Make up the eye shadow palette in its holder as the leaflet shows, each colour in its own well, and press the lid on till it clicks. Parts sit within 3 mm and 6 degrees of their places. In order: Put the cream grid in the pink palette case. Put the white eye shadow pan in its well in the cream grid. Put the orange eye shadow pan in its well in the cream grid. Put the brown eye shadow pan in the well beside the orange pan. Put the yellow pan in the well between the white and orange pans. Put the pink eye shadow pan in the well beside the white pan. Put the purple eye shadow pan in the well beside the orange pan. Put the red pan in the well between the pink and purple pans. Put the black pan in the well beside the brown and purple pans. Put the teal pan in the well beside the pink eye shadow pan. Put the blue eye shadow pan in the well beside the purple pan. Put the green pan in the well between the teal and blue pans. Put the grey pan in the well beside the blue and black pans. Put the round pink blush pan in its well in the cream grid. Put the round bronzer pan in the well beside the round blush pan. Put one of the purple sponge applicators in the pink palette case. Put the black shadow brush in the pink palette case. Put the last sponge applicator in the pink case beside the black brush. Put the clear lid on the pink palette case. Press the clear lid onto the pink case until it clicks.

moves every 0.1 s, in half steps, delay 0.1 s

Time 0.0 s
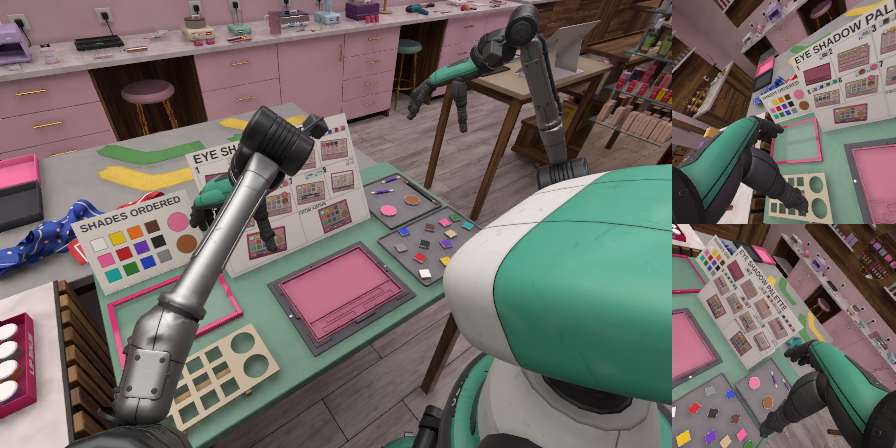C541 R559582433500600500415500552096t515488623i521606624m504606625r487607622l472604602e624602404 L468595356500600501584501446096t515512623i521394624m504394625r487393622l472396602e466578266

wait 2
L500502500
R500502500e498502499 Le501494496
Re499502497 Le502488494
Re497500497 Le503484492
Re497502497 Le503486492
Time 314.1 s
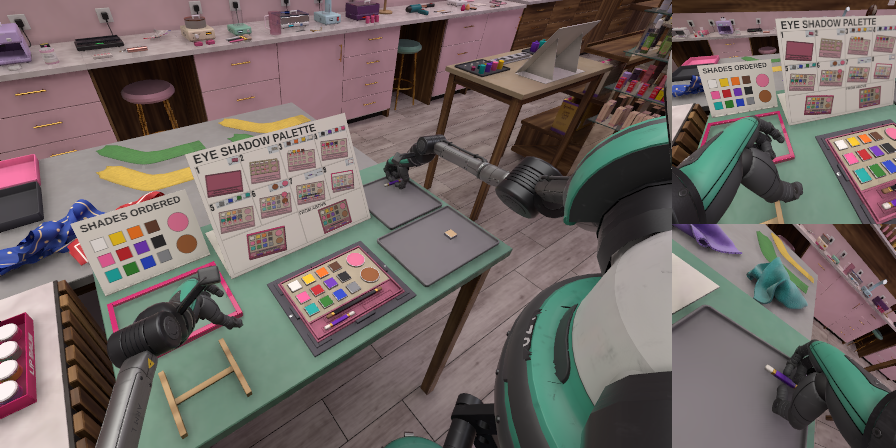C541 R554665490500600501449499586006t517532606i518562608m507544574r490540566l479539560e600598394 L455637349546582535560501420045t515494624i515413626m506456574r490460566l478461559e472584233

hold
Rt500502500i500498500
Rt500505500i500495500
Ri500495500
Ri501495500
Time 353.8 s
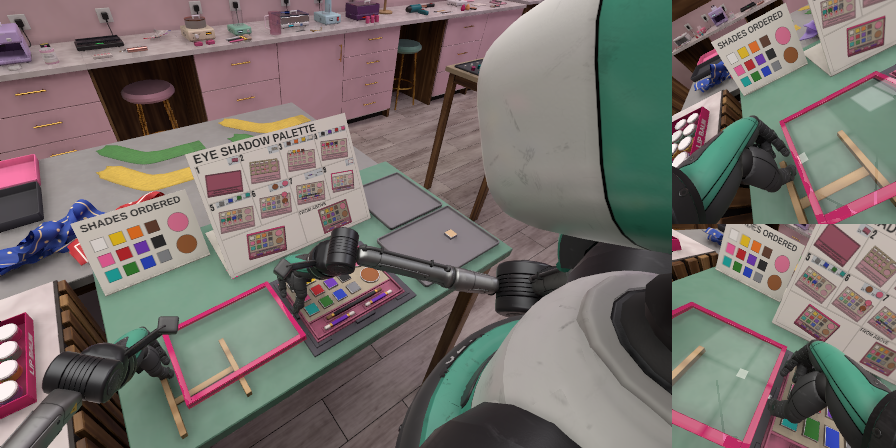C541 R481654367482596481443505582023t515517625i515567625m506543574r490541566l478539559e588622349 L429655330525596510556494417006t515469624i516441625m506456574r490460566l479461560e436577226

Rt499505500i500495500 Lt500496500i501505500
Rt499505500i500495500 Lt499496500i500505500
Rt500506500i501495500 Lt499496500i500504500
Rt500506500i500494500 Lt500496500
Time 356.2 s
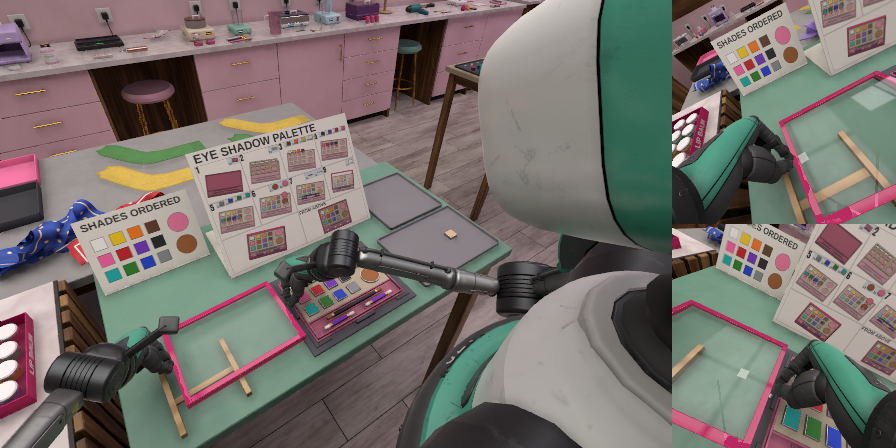C541 R481655366482596481443505582000t514540624i517549625m506544567r490541559l479540554e588622348 L429656330525596510556494417000t514459624i520451625m506455563r490458556l478459551e436578226

R500502500t501478501i498525502m500500506r500500506l500499503 L499506497t501521501i497473502m500500508r500501505l501502505
Rt500480501i498525500m500500506 L499506497t500521501i498473501m500500506l500501503
Rm500500502r500500504l500500502 L501506498t500513500i497475499m500500505r500500502l500500502
R499502502m500500501 Li497480498l500500502
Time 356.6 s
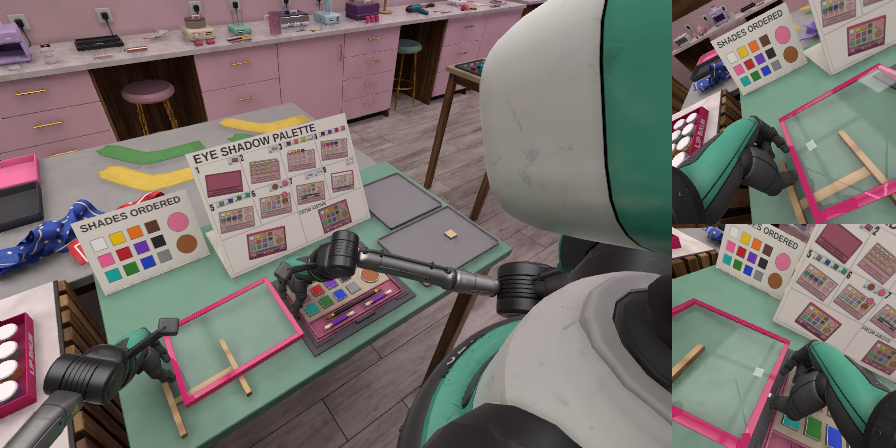C541 R482655366482596481443505582023t515520625i515573626m506543574r490540565l479539557e589622348 L429656330525596510556494417021t515480625i517431625m506456572r490459562l479461556e436578226

L498508499i496484498r500500502
Rm500500501l500500501 Li498495500r500500502l500500502
Li500506501
R500500500 Lt499499500i501508502
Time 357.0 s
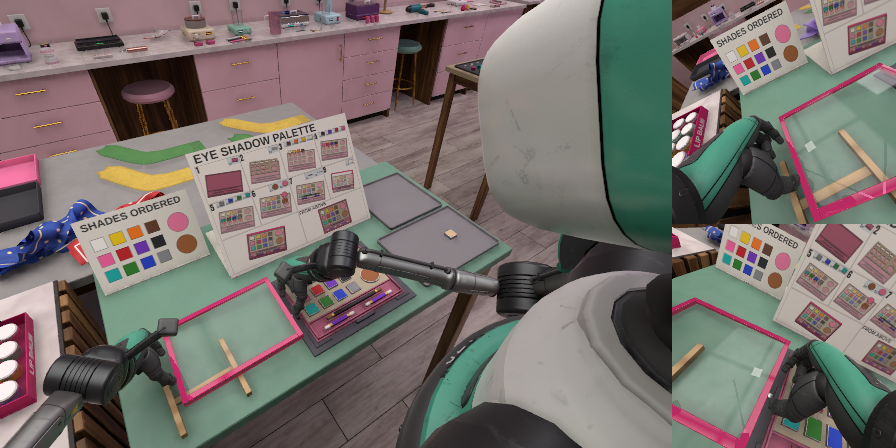C541 R481656367482596481443505582027t515517625i515576626m506543574r490540566l478539559e589622348 L429657330526596510556494417033t516484624i514416624m506456574r490459565l478461559e436578226

Li501506501r500501501
hold
Lt498499500
Li500501500
hold
Lt498498500
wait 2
L500504500
Lt498498500
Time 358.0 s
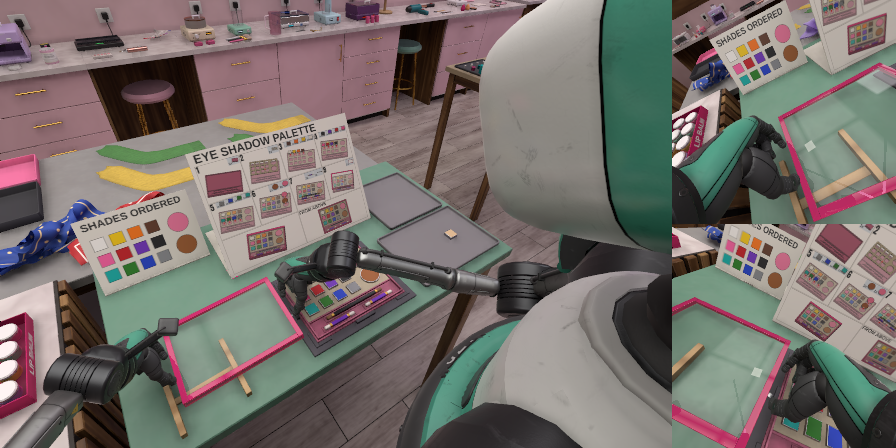C541 R482656367482596481443505582027t515517625i515576626m506543574r490540566l478539559e589622348 L429657330526596510556493417028t515483625i515424625m506456574r490460566l478461559e436578226

L499502502
L499500502
R498502499 L498498499
L498496499
R500502500 L496498499
R500502500 L494500500t501500500
R502504501 Lt501501500
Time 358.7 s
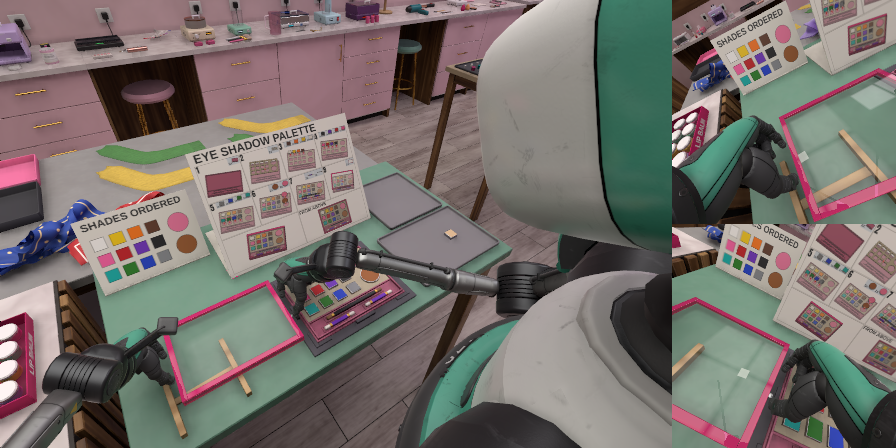C541 R481656367482596481443505582027t515517625i515576626m506543574r490540566l478539559e589622348 L428656330525596510556494417027t514482624i515424625m506456574r490460566l478461559e436578226

L496502501
R500504500 L497504501
R500504500 L498508499
R500504500 L500508500
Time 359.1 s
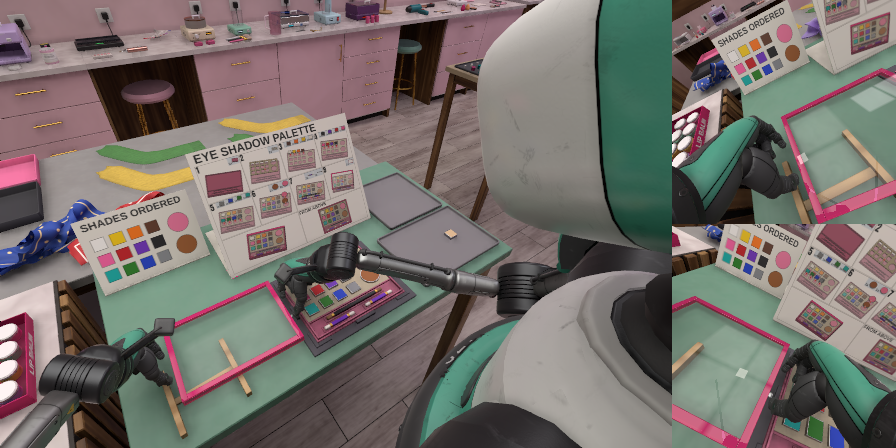C541 R481657367482596481443505582027t515517625i515576626m506543574r490540566l478539559e589622348 L427657330525596510556494417028t514482625i515424625m506456574r490460566l478461559e436578226

R500504500 L500506500
hold
hold
hold
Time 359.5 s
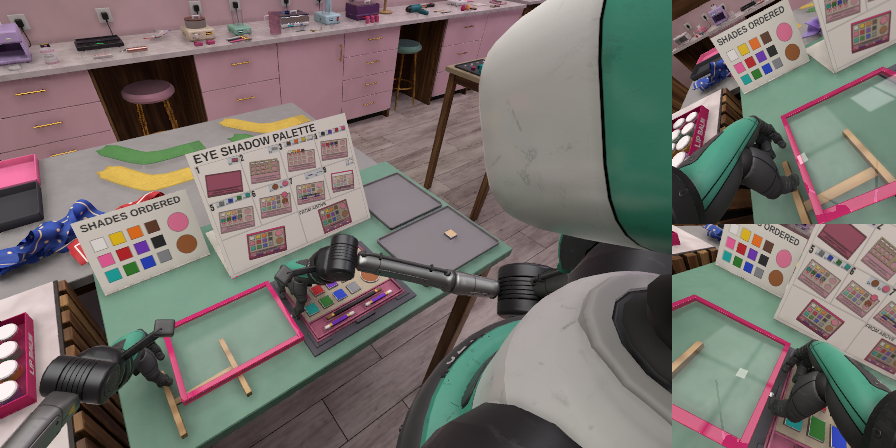C541 R481658366482596481443505582027t515517625i515576626m506543574r490540566l478539559e589622348 L427657330525596510556494417028t515483624i515424625m506456574r490460566l478461559e436578227

hold
Lt501500500
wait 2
L503502499
L503500499
L502500501t500499500
R499500502 L503498503
L505500504
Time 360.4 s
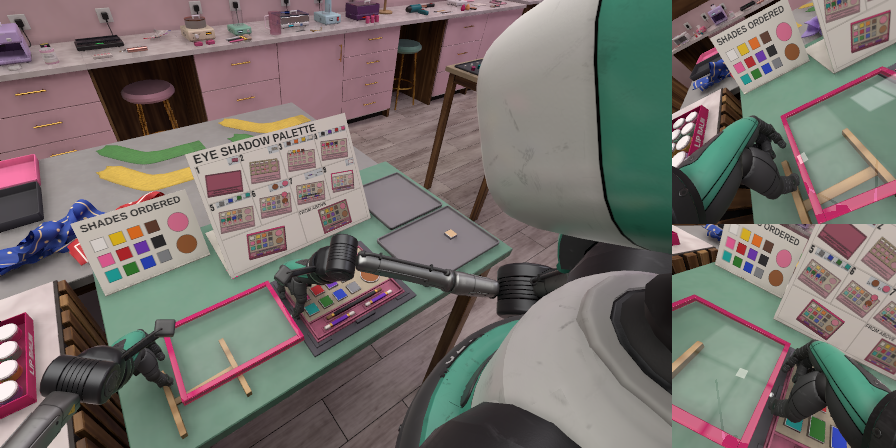C541 R481658367482596481443505582027t515517625i515576626m506543574r490540566l478539559e589622348 L427657330525596510556494417028t515483624i515424625m506456574r490460566l478461559e436578227

L504500506
R500500500 Lt500501500
R500502500 L503500503
L502502501
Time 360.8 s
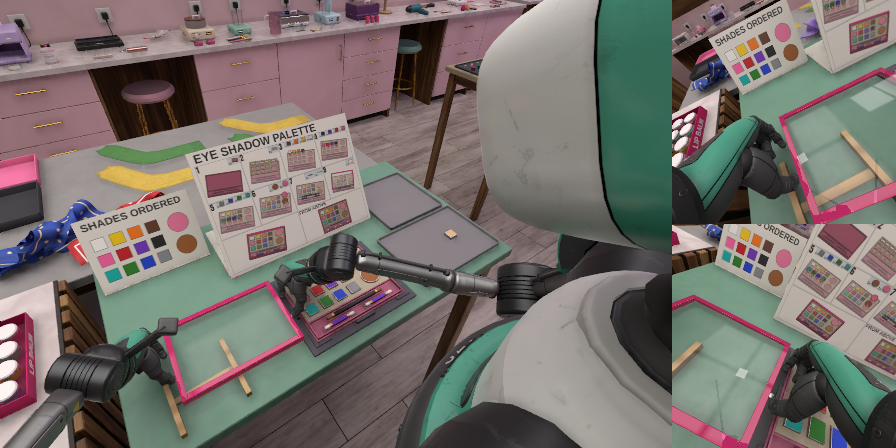C541 R481658367482596481443505582027t515517625i515576626m506543574r490540566l478539559e589622348 L428658330525596510556494417028t515483624i515424625m506456574r490460566l478461559e436578227

R500500500 L502502501
L500502500t501500500
hold
hold
hold
Rt500500499
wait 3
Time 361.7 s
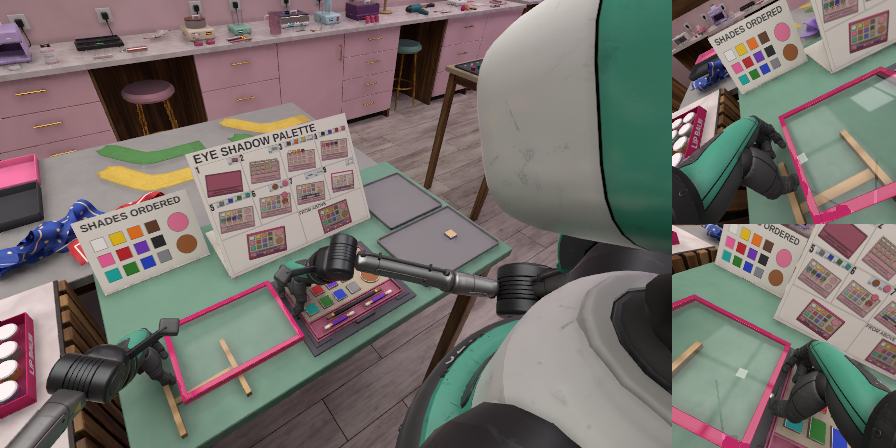C541 R481658367482596481443505582027t515517624i515576626m506543574r490540566l478539559e588622348 L428658331525596510556494417028t515483624i515424625m506456574r490460566l478461559e436579227

R502500501t500500501 L502500501
R503500503 Lt501499500
R503498503 L503500503
R503498503 L504500506
R504500501
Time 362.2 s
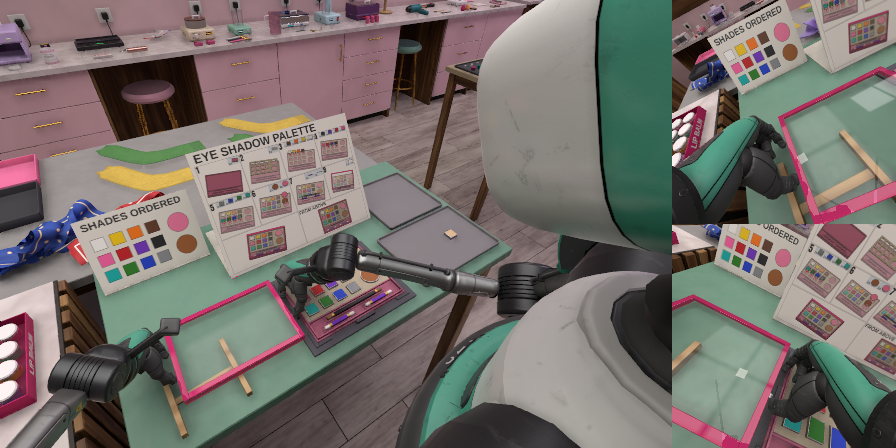C541 R481658367482596481443505582027t515517625i515576626m506543574r490540566l478539559e589622348 L428658331525596510556494417028t515483624i515424625m506456574r490460566l478461559e436579228

R504500501 L503500503
R502500501 L504500501
hold
hold
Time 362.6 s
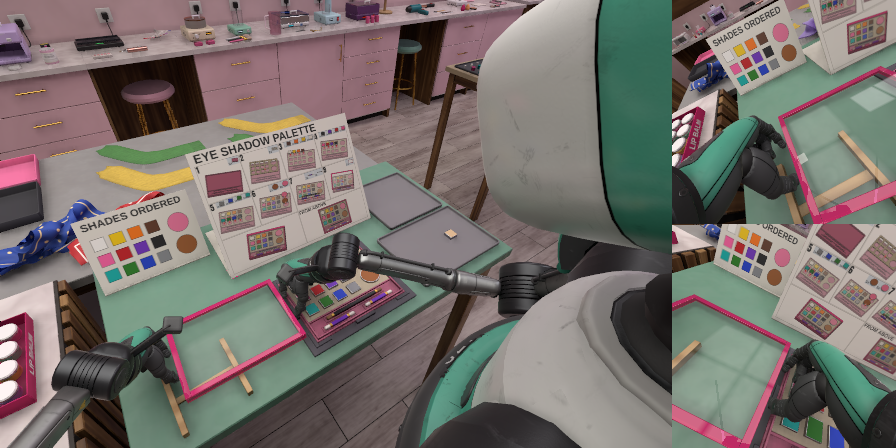C541 R482658368482596481443505582027t515517625i515576626m506543574r490540566l478539559e589622348 L429658331525596510556494417028t515482624i515424625m506456574r490460566l478461559e436579228

L498500499
hold
R499500502t500500499 L497502501
L497504501t501500501
R500502500 L500506500
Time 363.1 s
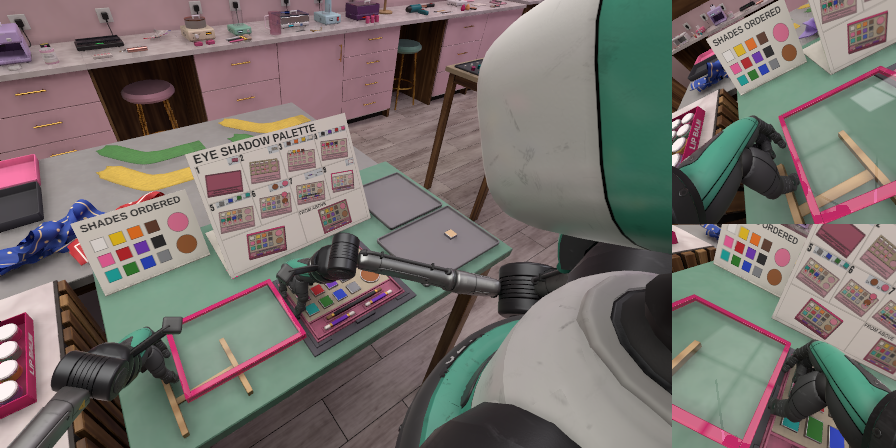C541 R482658368482596481443505582027t515517625i515576626m506543574r490540566l478539559e589622348 L429658331525596510556494417028t515482624i515424625m506456574r490460566l478461559e436579228

L500504500t500501500
L500504500
Rt500500501
Rt500499501 L500502500
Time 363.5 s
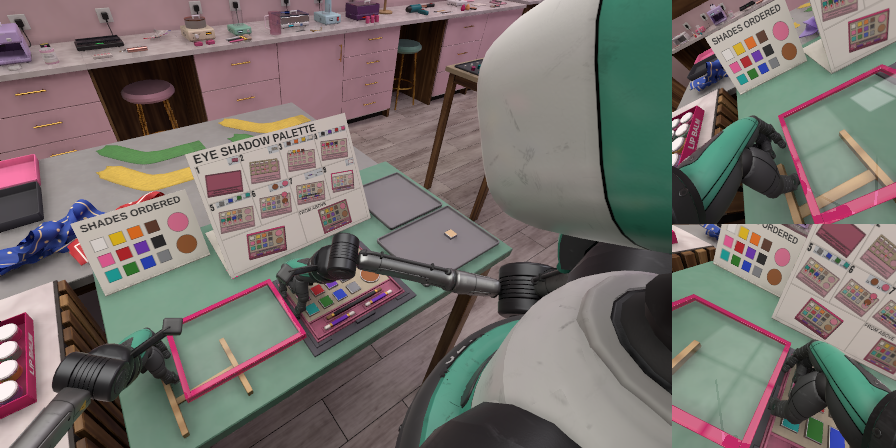C541 R482658368482596481443505582027t515518624i515576626m506543574r490540566l478539559e589622348 L429659332525596510556494417028t515483625i515424625m506456574r490460566l478461559e436580229

hold
Lt500499500
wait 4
R500500500t500498500
hold
R498500499 L502500501
R497500497
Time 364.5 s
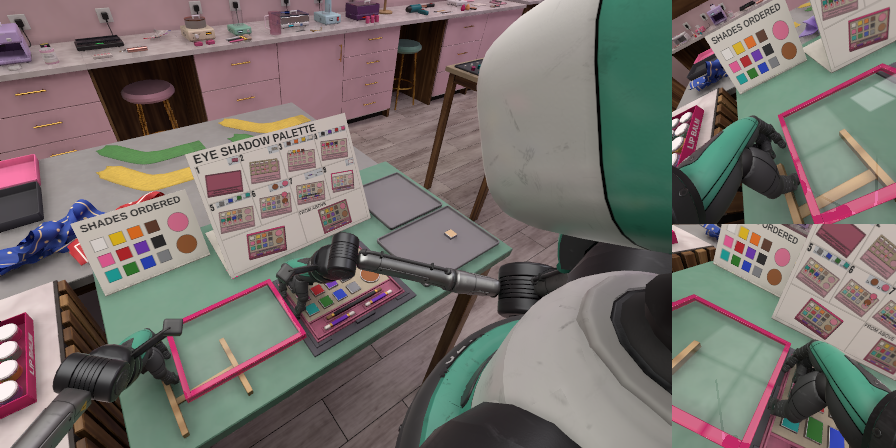C541 R482658368482596481443505582028t515517625i515576626m506543574r490540566l478539559e589622348 L429660332525596510556494417028t515483625i515424625m506456574r490460566l478461559e436580229

hold
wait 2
R498498499 L502500501
R495498496t500501500 L505500504
R493500495 L507498505t500501500
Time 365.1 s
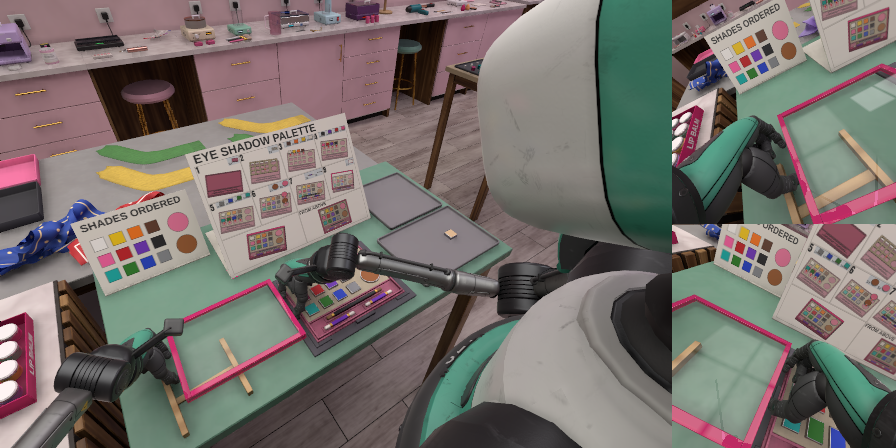C541 R482658367482596481443505582028t515516625i515576626m506543574r490540566l478539559e589622348 L429660332525596510556494417028t515482625i515424625m506456574r490460566l478461559e436580229

R492500493 L509498505
hold
R494500494 L507500505t504500500
Ri502499500 L507500505i501500500
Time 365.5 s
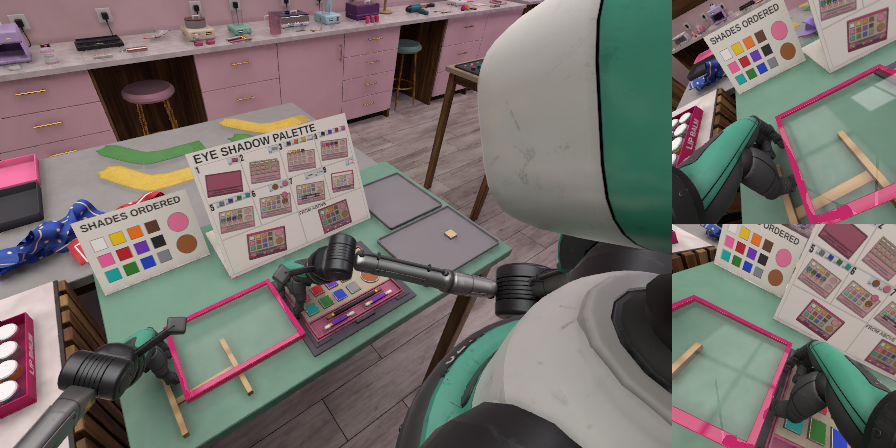C541 R481658367482597482444505582028t513517624i514577625m506543574r490540566l478539559e588622347 L429660332525596510556494418028t512483624i514424625m506456574r490460566l478461559e436580229

R494500494t503500500 Lt505500500
L509500505t506500500
R492500493t504500500 Li502500500
Ri503498500 L508498507t507499500
Li502500501
Rt505501500 Lt508499501
hold
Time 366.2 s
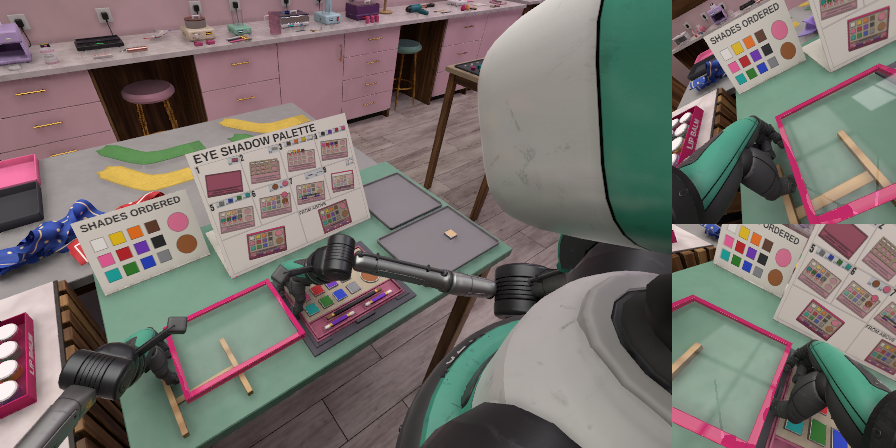C541 R481658367482597482444505583028t513517624i514577625m506543574r490540566l478539559e587622347 L429660332525596509556494418028t512483624i514424625m506456574r490460566l478461559e436580229

Lt509499501i502500500
Ri503497500
R494500494t505500500 L509500505t509499500
Rt506501501
Lt510499500
Ri503497500
hold
Rt506501500 Lt510498500
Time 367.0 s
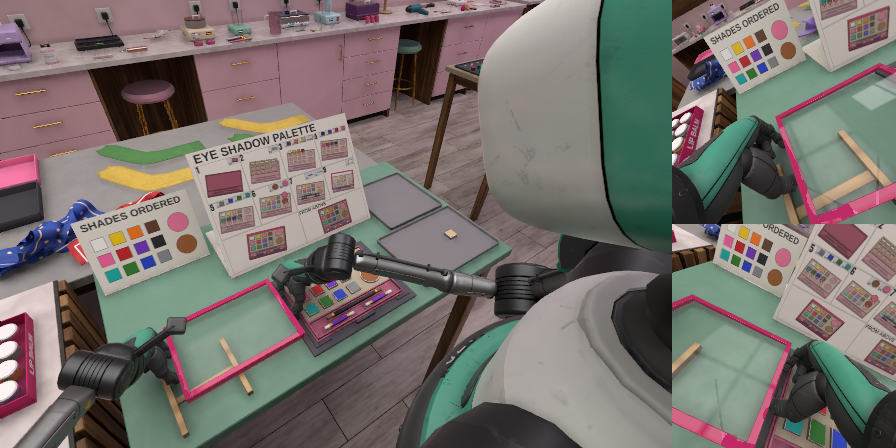C541 R481658367482597482444505583028t514517625i515577625m506543574r490540566l478539559e587622348 L429660332525596509556494418028t514483624i515424625m506456574r490460566l478461559e436580229

Ri503496500
R493498491 L510498508
L510496508t510498500
R493496491 L510494508
R495494492 L511490506502500501500t511498500
R495492492499498504500 L511488506
R495490492t506501499 L511488506504500501500
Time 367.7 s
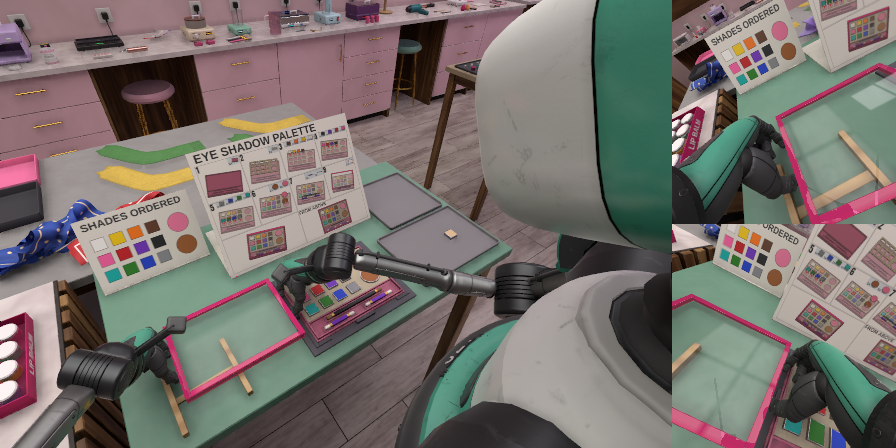C541 R481658368482597482444505583028t515517625i516577625m506543574r490540566l478539559e588622348 L429659332524597509556494418028t514483624i515424625m506456574r490460566l478461559e436580229

R493492491500498506500 L510488508
R493490491502498507500i502495500 L510486508504500501500
R495490490502498507500 L511486506506498502500
R495490490502498507500t502502500i501497500m500500499 L513484505505498504500t511498499
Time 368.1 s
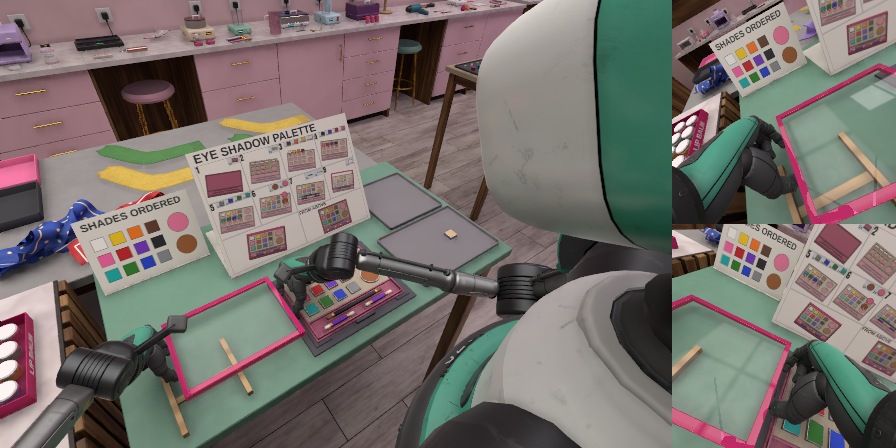C541 R481657368480597483444503583028t515517624i515577625m506543574r490540566l478539559e589622347 L429657332523597510556496418028t514483624i515424625m506456574r490460566l478461559e436579228

R495490492t501502501i500498500m500500498r500500499l501500499 L512486507503500503500
R494490494501496504500t501502501r500500498 L511488506504500501500i500501500
R494490494501496504500m500500498 L509490505504500501500
R494492494501498504500l500500499 L509490505504500501500t511497500
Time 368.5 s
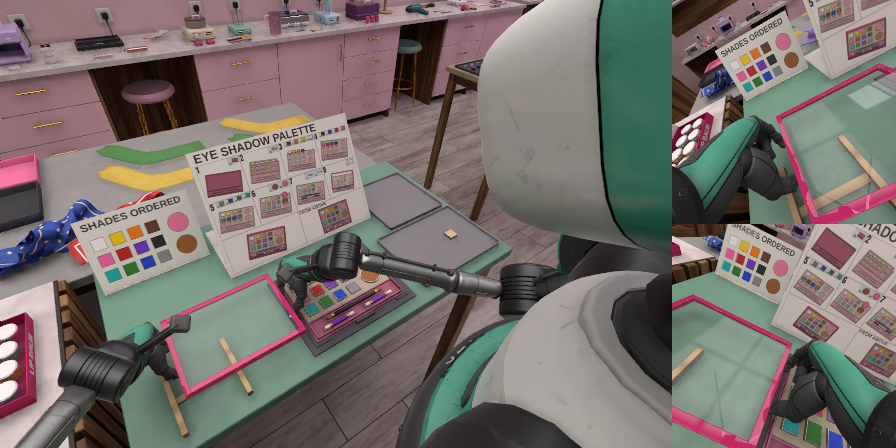C541 R481655367478596484443500582027t513518624i514578625m506543573r490540564l479539558e590622347 L430655332520597513557499418028t515483624i515424625m506456574r490460566l478461559e436579226

R495494492 Li500499500
Rt503500500
R493498491m500500501
Ri502497500r500500501l500500501 L508498507
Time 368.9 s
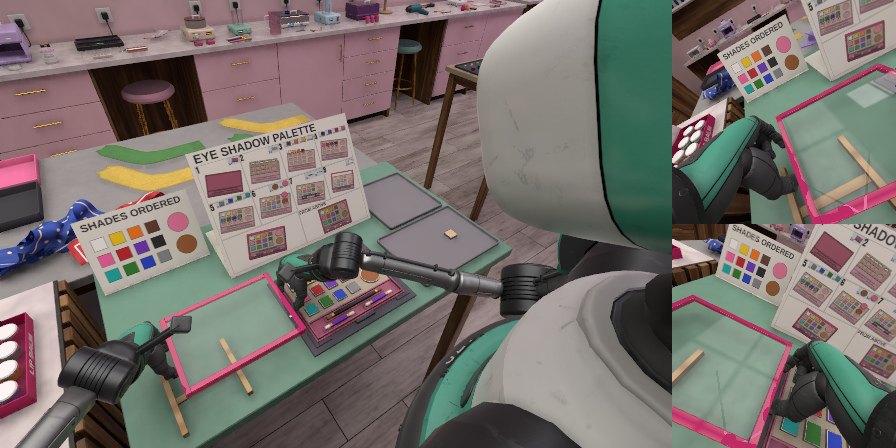C541 R481654367477596485443499582027t512518624i513578625m506543572r490540564l479539558e590622347 L430654332519597514557501418028t515483624i515424625m506456574r490460566l478461559e436578225

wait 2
Ri502497500
L511496506t510496501
hold
Rm500500501 Lt511496500
hold
R495498492
R498496493 L512496509
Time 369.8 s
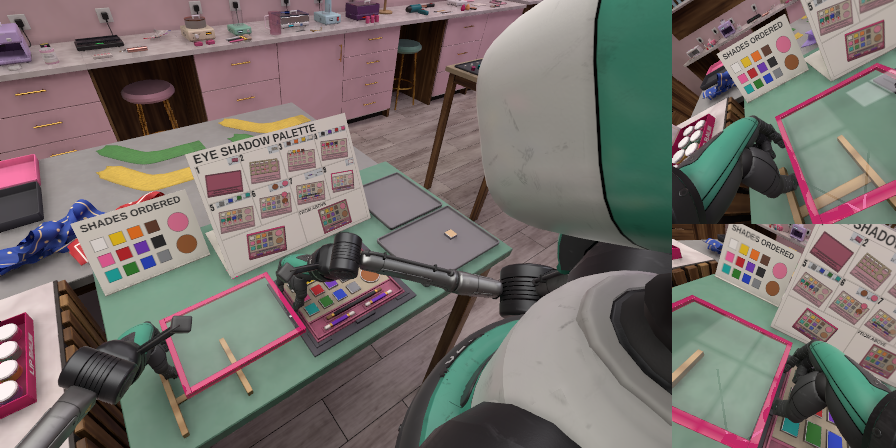C541 R481654367477596485443499582027t512519624i513578625m506543573r490540565l479539558e590622347 L430654332519597513557500418028t515482625i515423625m506456574r490460566l478461559e436578225

R500494494 L516494510
R502494494 L517494512i501501500
R505496498 L521494514
R507496498 L524494515
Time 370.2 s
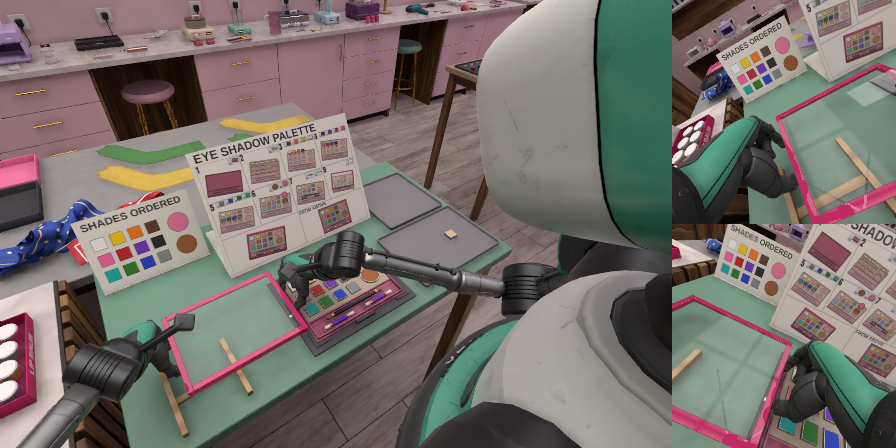C541 R482654368477596485443499582027t512519624i513579625m506543573r490540565l479539558e591622348 L431654332519597513557500418028t515483625i515424625m506456574r490460566l478461559e436579226

R511496500 L526494516t511497499
R511496500 L526496516
R513496500 L528496516
R512496502 L529496515
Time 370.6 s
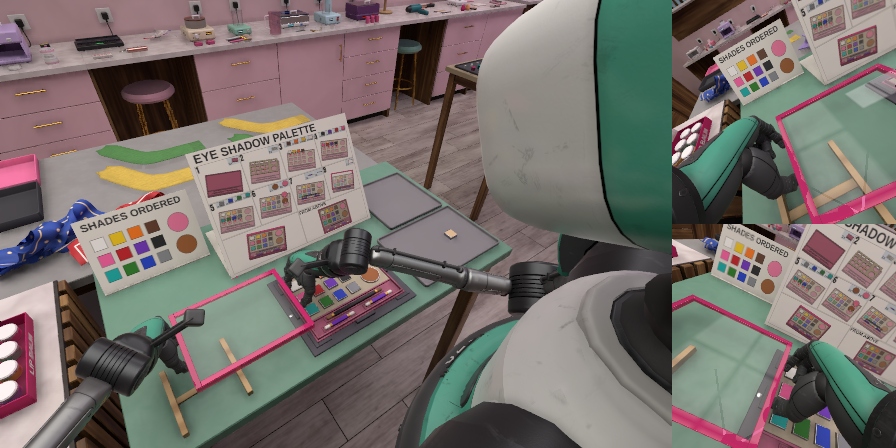C541 R485653370477596485443499582027t512519624i513579625m506543573r490540565l479539558e594622348 L434653334519597513557500418028t515483624i515424625m506456574r490460566l478461559e436579227

R514498503 L529496515
R512498502 L526498516
R515498501 L526498516
R513498500 L526498516
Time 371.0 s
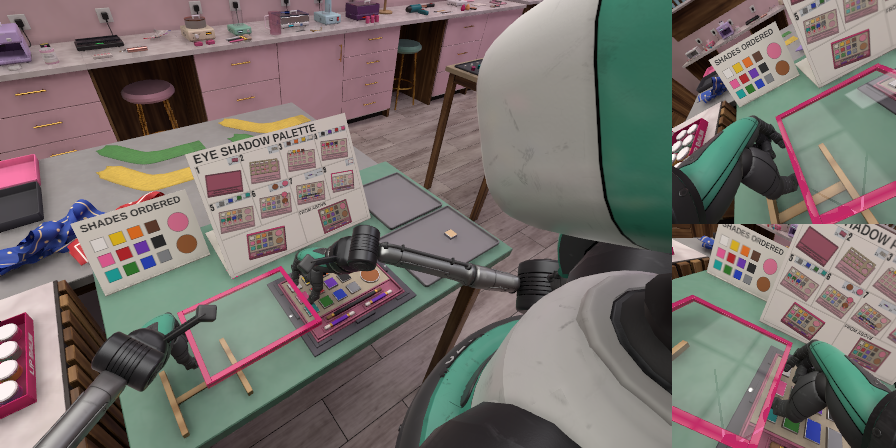C541 R489653372477596485443499582027t512519624i513579625m506543573r490540565l479539558e598621349 L438653336519597513557501418028t515483624i515424625m506456574r490460566l478461559e437581228

R514498503 L527496514
R514498503 L527496514
R514498503 L525498513
R514498503 L524498515i499500500
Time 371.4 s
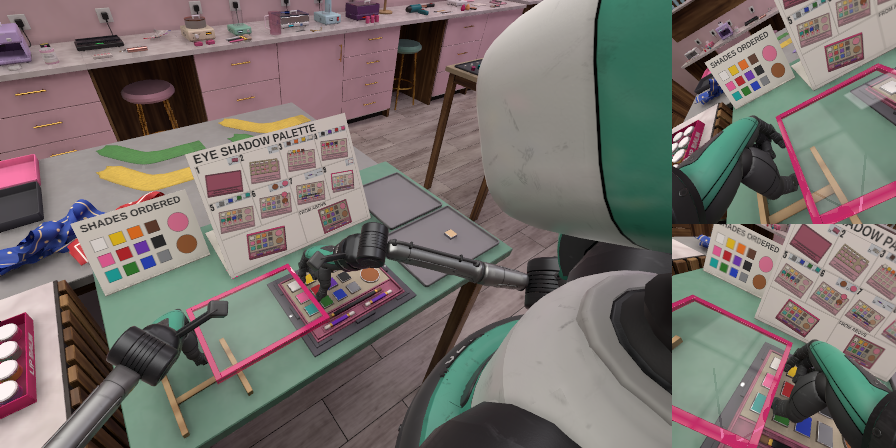C541 R492653373477596485443499582027t512519624i513579625m506543573r490540565l479539558e602620349 L441653338519597514557501418028t516483624i515424625m506456574r490460566l478461559e437582230

R514498503 L526498516t510496500
R514498503 L527496514
R514498503 L525496513
R514498503 L525496513
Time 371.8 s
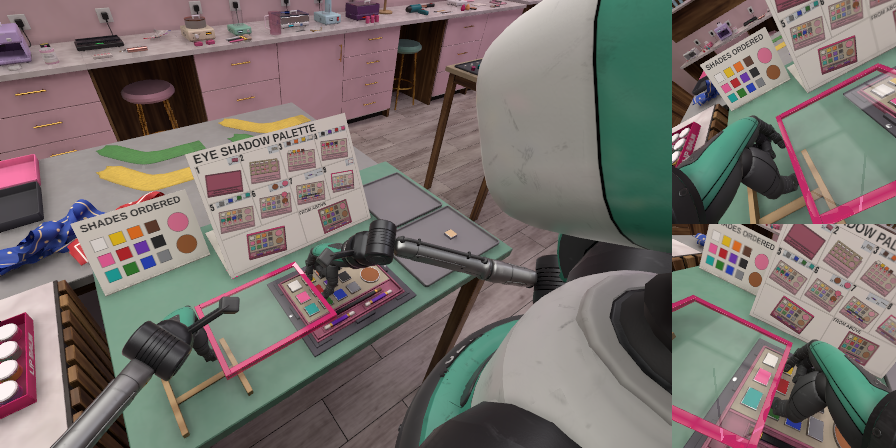C541 R496653375477596485443499582027t512519624i513579625m506543573r490540565l479539558e605619350 L445653340519597513557501418028t516483624i515424625m506456574r490460566l478461559e437583232

R514498503 L524498515t509497500
R514498503499498502500 L524498515
R514498503 L524496515
R514498503 L525496513
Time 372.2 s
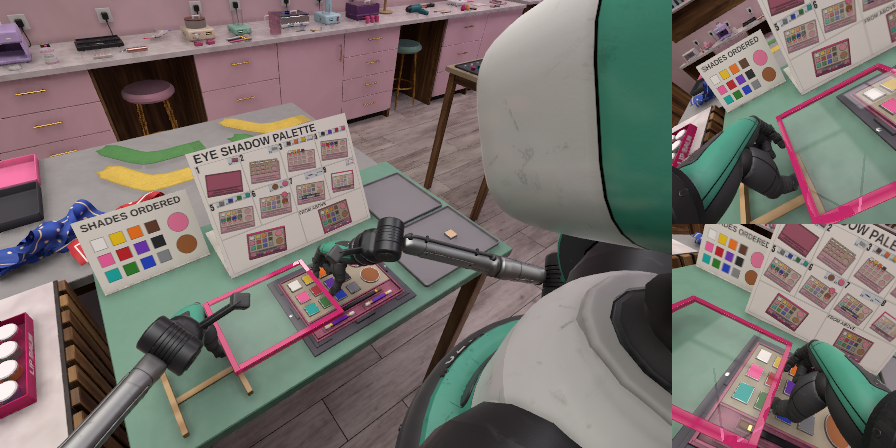C541 R500653377477596485443499582027t512519624i513579625m506543573r490540565l479539558e609617350 L448653342519597513557500418028t515483625i514424625m506456574r490460566l478461559e437584234

R514498503 L525496513
R514498503 L525498513i501500500
R514498503 L525496513t509496499
R511498504 L523496513
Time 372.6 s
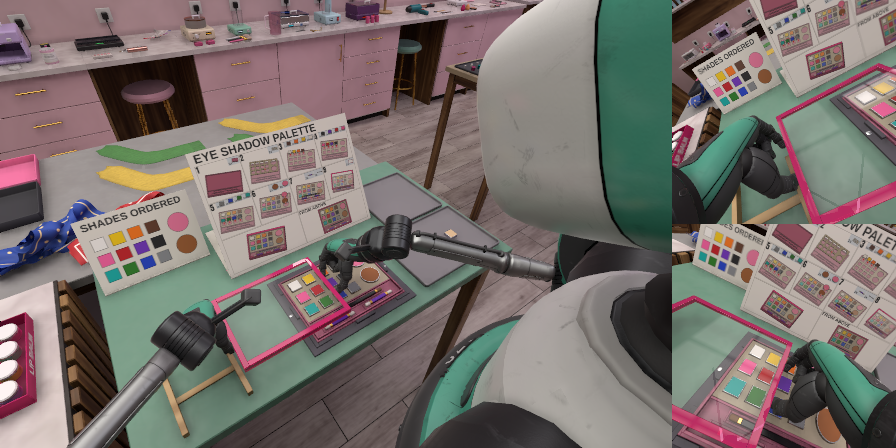C541 R503653379477596485443499582027t512519624i513578625m506543573r490540565l479539558e613616351 L452653343519597514557501418028t515483625i515424625m506456574r490460566l478461559e438586236

R510498502 L521496512
R508498501 L521498512
R505498498 L519498511t508497500
R501498496 L516498510
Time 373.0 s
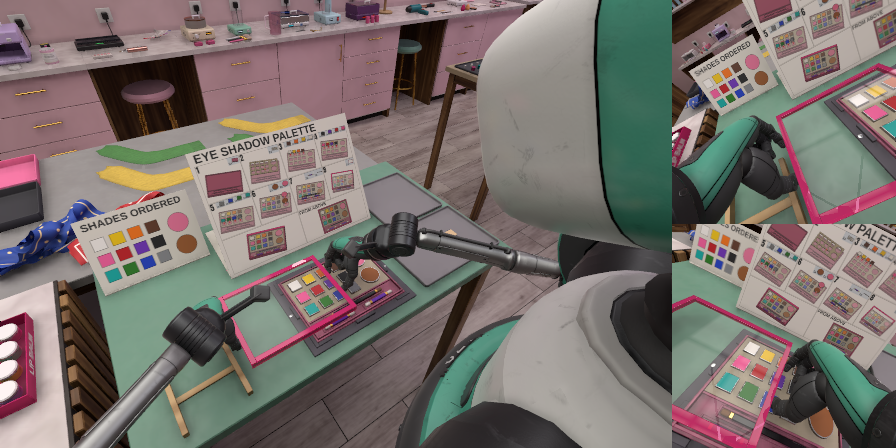C541 R506653381477596485443499582027t512519624i513578625m506543573r490540565l479539558e615614351 L455653345519597514557501418028t515482624i515423625m506456574r490460566l478461559e438587238

L514496509
R496498494
hold
Li500501500
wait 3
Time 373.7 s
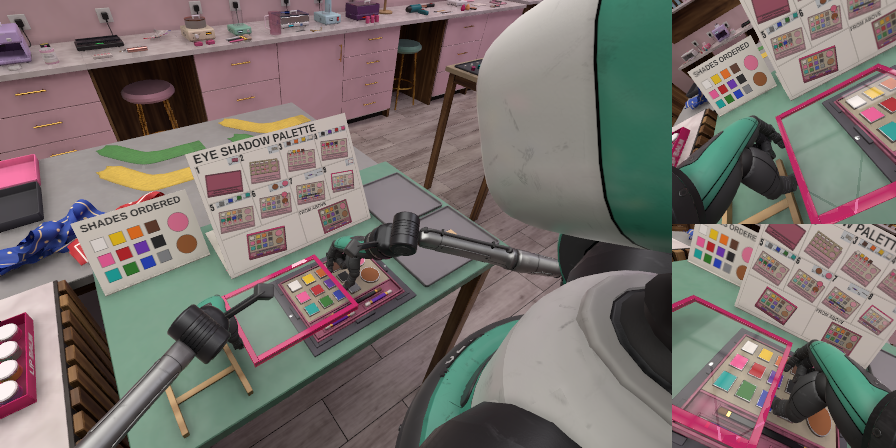C541 R507653381477596485443499582027t512519624i513579625m506543573r490540565l479539558e616614351 L456653346519597514557501418028t514483624i514424625m506456574r490460566l478461559e438587239

R498498495 L511498506
R499498496 L514498507
R501498496 L518498509i501500500
R503498497 L519496511
R505498498 L521496512
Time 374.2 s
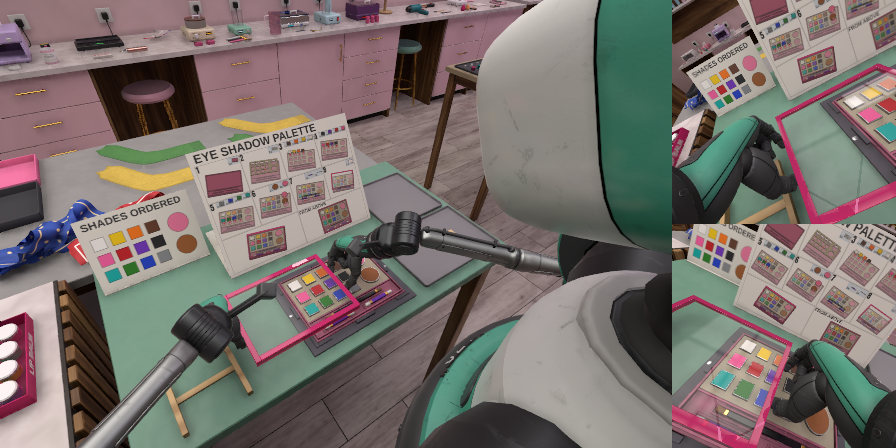C541 R508653382477596485443499582027t512519624i513578625m506543573r490540565l479539558e617613351 L458653346519597513557501418028t514483624i515424625m506456574r490460566l478461559e438588240

R507498498 L523496513
R508498501 L525498513
R510498502 L526498516
R512498502 L526498516
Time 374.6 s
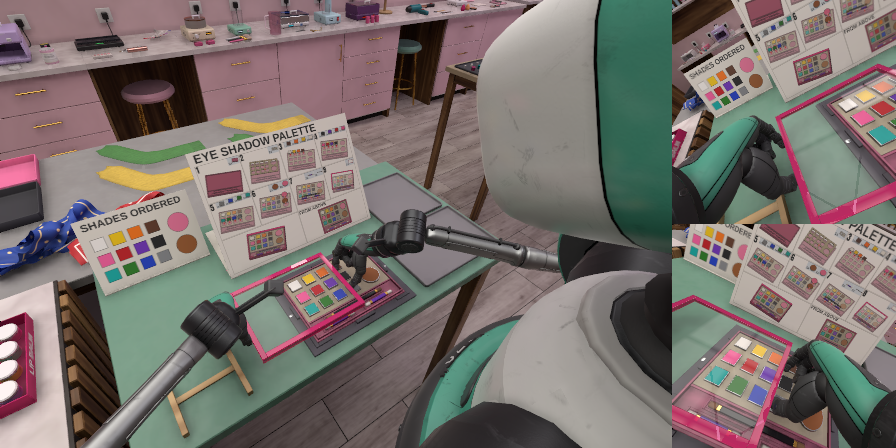C541 R511653383477596485443499582027t512519624i513579625m506543573r490540565l479539558e620612352 L460653348519597514557501418028t514483624i515424625m506456574r490460566l478461559e439589242

R514498503 L526496516
R514498503 L525496513
R512496502 L525496513i502501500
R511498504 L525496513
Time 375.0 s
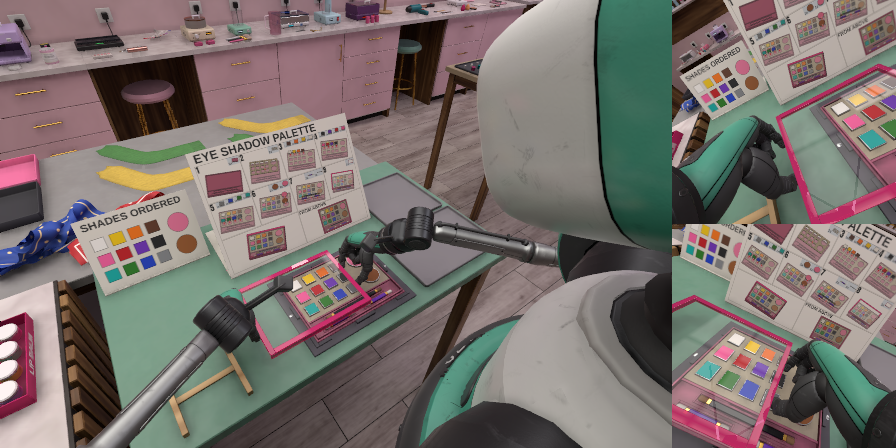C541 R515653385477596485443499582027t512519624i513578625m506543573r490540565l479539558e623609352 L464653350519597514557501418028t514483624i515424625m506456574r490460566l478461559e440590244

R511498504 L525498513
R513498505501498503500 L525498513503500499500
R514498503 L525498513
R514498503 L525496513t509497500i500501500
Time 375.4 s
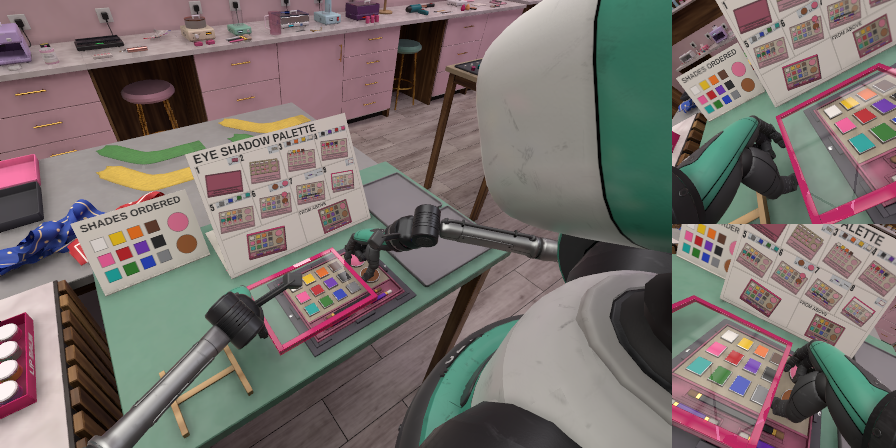C541 R518653387476596485443498582027t512519624i513578625m506543573r490540565l479539558e626607352 L467653352519597514557501418028t515483624i516424625m506456574r490460566l478461559e441591247

R513498505 L525496513
R513498505 L524498515
R513498505 L522498514
R511498504 L523498513i500501501
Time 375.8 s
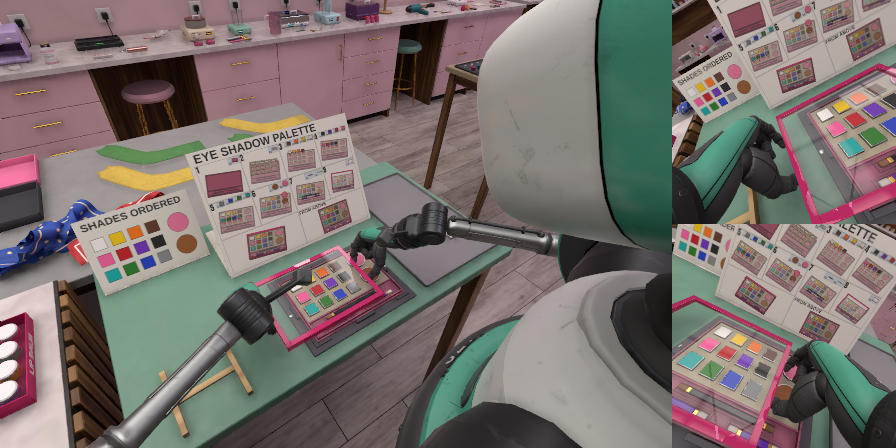C541 R522653390476596486443498582027t512519624i513578625m506543573r490540565l479539558e629604352 L471653354519597514557501418028t515483624i515424625m506456574r490460566l478461559e442593249

R511498504 L523496513
R513498505 L523496513
R514498503 L522496514t508497500
R513498505 L522498514
